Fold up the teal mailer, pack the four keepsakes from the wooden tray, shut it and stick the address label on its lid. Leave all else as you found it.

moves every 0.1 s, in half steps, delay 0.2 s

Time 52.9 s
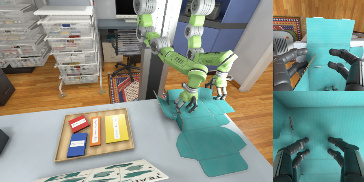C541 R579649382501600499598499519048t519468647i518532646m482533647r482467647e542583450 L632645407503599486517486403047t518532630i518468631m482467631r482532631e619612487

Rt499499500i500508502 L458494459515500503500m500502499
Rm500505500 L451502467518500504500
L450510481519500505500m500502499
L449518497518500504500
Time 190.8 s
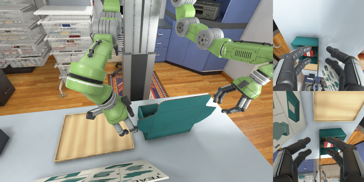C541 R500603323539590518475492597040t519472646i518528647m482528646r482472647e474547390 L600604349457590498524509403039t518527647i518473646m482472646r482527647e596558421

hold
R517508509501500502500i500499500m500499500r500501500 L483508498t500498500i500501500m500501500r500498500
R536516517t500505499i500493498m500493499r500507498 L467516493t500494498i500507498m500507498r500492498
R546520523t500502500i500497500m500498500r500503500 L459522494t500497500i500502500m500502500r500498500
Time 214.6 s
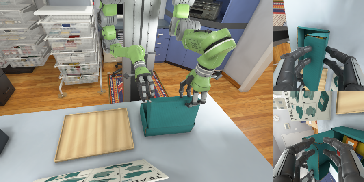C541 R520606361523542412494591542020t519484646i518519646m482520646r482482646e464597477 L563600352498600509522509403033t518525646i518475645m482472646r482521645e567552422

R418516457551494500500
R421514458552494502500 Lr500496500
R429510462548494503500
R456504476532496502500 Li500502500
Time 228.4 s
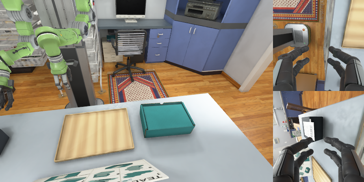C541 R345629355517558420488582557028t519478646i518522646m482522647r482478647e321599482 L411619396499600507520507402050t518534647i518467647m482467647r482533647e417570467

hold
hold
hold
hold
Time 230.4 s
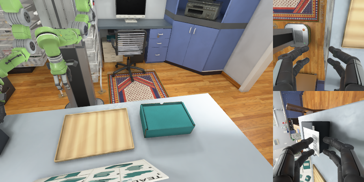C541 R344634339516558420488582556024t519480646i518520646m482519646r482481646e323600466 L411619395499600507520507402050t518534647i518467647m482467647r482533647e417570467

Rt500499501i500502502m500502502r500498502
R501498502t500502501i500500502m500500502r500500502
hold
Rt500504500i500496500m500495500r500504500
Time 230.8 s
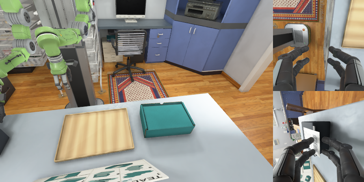C541 R344634339516558420488582556019t519482646i518517646m482516646r482483646e323599465 L411619395499600507520507402050t518534647i518467647m482467647r482533647e417570467

Rt500504500i500495500m500495500r500504500
Rt500504500m500495500r500504500
Rt500504500i500495500m500495500r500504500
Rt500504500i500495500m500495500r500504500
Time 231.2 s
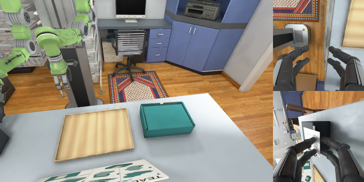C541 R344634339516558420488582556008t519488646i518512647m482511647r482488646e323599465 L411619395499600507520507402050t518534647i518467647m482467647r482533647e417570467

Rt500504500i500495500m500495500r500504500
Rt500499500i500495500m500499500r500499500
Rt500504498i500493497m500493496r500507497
Rt500509495i500487493m500485492r500514493
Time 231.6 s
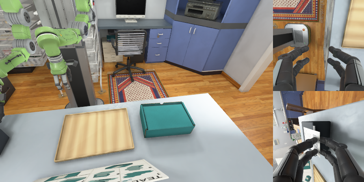C541 R344634339516557420488582556001t519491647i518509647m482508647r482490647e323599465 L411619395499600507520507402050t518534647i518467647m482467647r482533647e417570467

R500498500t500514493i500483490m500481489r500520490
R498488501m500482491
R497478500i500485492
R499472498m500484492
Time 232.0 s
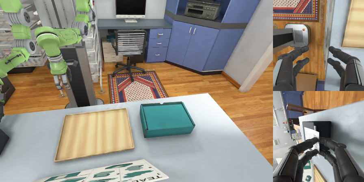C541 R344634339516557419488582556000t519492646i518505645m482505645r482491646e323599465 L411619395499600507520507402050t518534647i518467647m482467647r482533647e417570467

R499464498i500486493
R499460496
R498458494
R503454490
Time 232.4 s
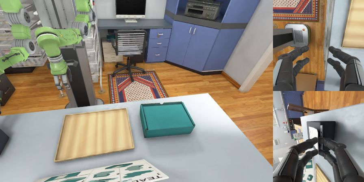C541 R344628338516558420488582556000t519493645i518504645m482504645r482492646e324599464 L411619395499600507520507402050t518534647i518467647m482467647r482533647e417570467

R504454489
R506454488
R504454489
R504450489
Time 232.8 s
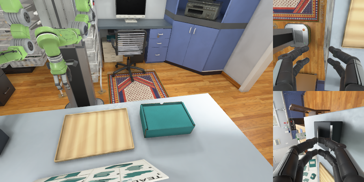C541 R344619335515557420488582556000t519493645i518504645m482504645r482493645e324597461 L410619395499600507520507402050t518534647i518467647m482467647r482533647e417570467

R503450490
R501464494
hold
hold
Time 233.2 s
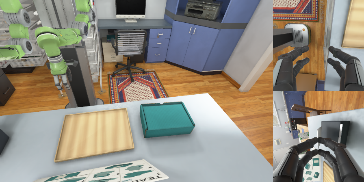C541 R345609333516557420488582556000t519493645i518504645m482504645r482493645e325595457 L411619395499600507520507402050t518534647i518467647m482467647r482533647e417570467

hold
B500501500
B501506500
B502513499
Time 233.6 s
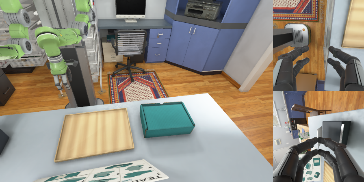C541 R345609333516558420488582556000t519493645i518504645m482504645r482493645e325595456 L411619395499600507520507402050t518534647i518467647m482467647r482533647e417570467

B503520499
Rm500486493r500518491 B504527499
B505534499
B506540498
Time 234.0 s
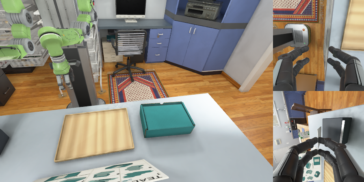C541 R348609333516558420488582556000t519493645i518504645m482504645r482493645e329595456 L414619395499600507520507402050t518534647i518467647m482467647r482533647e421570467

B507545497
B508550497
R501498502 B508554497
B509559497
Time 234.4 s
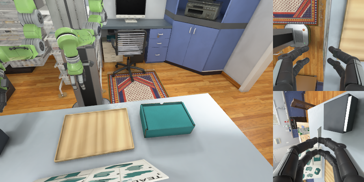C541 R366609334515558420488582556000t519493645i518504645m482504645r482493645e345595457 L433619396499600507519507402050t518534647i518467647m482467647r482533647e437570468

B510565497
B510567497
B510569497
B511571497
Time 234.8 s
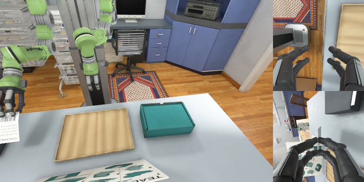C541 R383609334515558420490582557000t519493645i518504645m482504645r482493645e369595459 L450618396500600507519507402050t518534647i518467647m482467647r482533647e461570469

B511571496
B511570496
B511568496
B511568497
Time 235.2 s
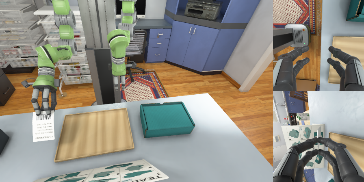C541 R419608337513558419489582556000t519493645i518504645m482504645r482493645e398595460 L486618398498600507518507402050t518534647i518467647m482467647r482533647e491570469

B510567497
B509565497
B509562496
B509561498
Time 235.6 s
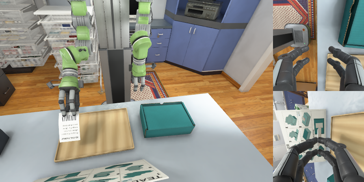C541 R440609337513558419490582557000t519493645i518504645m482504645r482493645e426595461 L508618397499600507517507402050t518534647i518467647m482467647r482533647e519570470

B508554498
Ri500487493r500519490 B507547497
B506541497
B506535498
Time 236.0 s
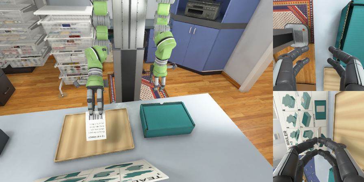C541 R468608338512557419490582557000t519493645i518504645m482504645r482493645e450595462 L537618398498600507516507402050t518534647i518467647m482467647r482533647e542570469

B505529499
B504523499
B503517499
B501510500
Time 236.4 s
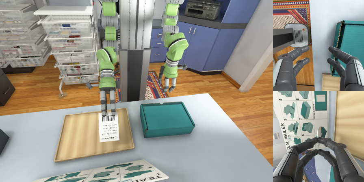C541 R479609338511558419491582557000t519493645i518504645m482504645r482493645e465595462 L548618397499600507515507401050t518534647i518467647m482467647r482533647e557570469

hold
hold
hold
hold
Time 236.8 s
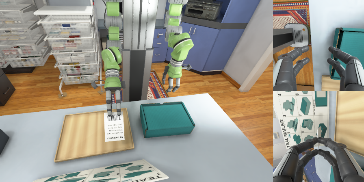C541 R484608338511558419491582557000t519493645i518504645m482504645r482493645e470595462 L553618398499600507515507401050t518534647i518467647m482467647r482533647e562570469

hold
hold
R540500519 L517502469t500495500i500505500m500505500r500495500
R577500536 L526502436497502500500t500496499i500505499m500505499r500495499
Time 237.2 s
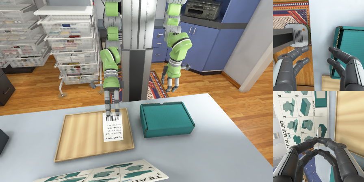C541 R483608338512558419491582557000t519493645i518504645m482504645r482493645e470595462 L552618397499600507515507401050t518534647i518467647m482467647r482533647e562570469

R593504544 L534502417494502499500t500492499i500511498m500511498r500489498
R592506542t500512494i500487494m500487494 L536502416t500496500i500504500m500504500r500496500
R593506544 L540504415494500499500t500492501i500507501m500507501r500493501
R593504544500500500500 L539504413493502498500t500489501i500505501m500505501r500495501
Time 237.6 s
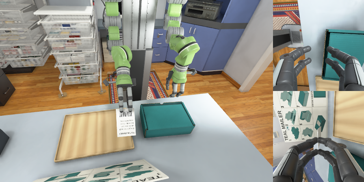C541 R496608344511557419491582557000t519493645i518504645m482504645r482493645e472596466 L556619387499600506514506401040t518529646i518473646m482473646r482528646e563569459

R596502544 L539504413492502499500t500488500i500510500m500511500r500489500
R598500547 L537500415t500497499i500505499m500506499r500494499
R598502547 L537498415493500498500t500494497i500512496m500512496r500488496
R597506546 L531498420493502498500t500495500i500503500m500503500r500497500
